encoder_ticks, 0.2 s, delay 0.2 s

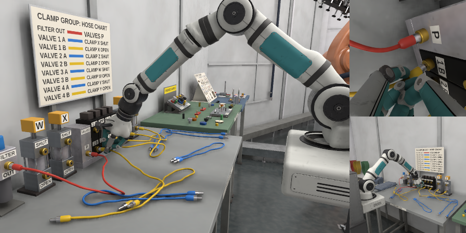R joints -3 43 88 4 20 66, 780 51 55, 49 5 -87, 37 -92 15, 15, tips 0 -8 146, -20 7 93, 17 23 146, -6 8 147, 12 4 124. Torso joints 670. Base. Camera 160 806 393, 40 -89 -22, -91 -41 1
2009,2533,3055,2097,2270,2795,15,0,-8,146,-20,7,93,17,23,146,-6,8,147,12,4,124,670,0,0,2048

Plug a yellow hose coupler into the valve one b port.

2010,2533,3053,2098,2263,2792,19,0,13,132,-20,7,94,17,23,146,10,1,138,13,4,124,671,0,0,2048
